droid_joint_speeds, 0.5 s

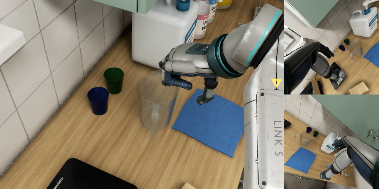R joints 170 34 51 86 -22 -95 60, 480 -138 431, 0 0 -100, 99 12 0, 93, tips 15 -10 122, 21 103 119, 4 105 123, -13 105 119, -28 101 98. L joints 146 55 78 100 -46 -107 78, 500 197 371, 6 -2 -100, -100 1 -6, 51, tips 15 -12 122, 23 -76 123, 6 -80 123, -9 -32 79, -18 -33 70. Torso joints 780. Camera 285 568 812, 44 -50 -74, -73 -68 3

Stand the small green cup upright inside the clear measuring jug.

[0.00, 0.00, 0.00, 0.00, 0.00, 0.00, 0.00, 0.00, 0.000, 0.000, 0.000, 0.000, 0.000, 0.000, 0.000, 0.000, 0.000, 0.000, 0.000, 0.000, 0.000, 0.000, 0.000, -0.45, -0.19, -0.05, -0.18, -0.56, 0.77, -0.47, 0.73, 0.000, -0.023, 0.000, 0.000, 0.020, 0.001, 0.001, 0.021, 0.000, 0.000, 0.000, 0.000, 0.000, 0.000, 0.000, 0.000]
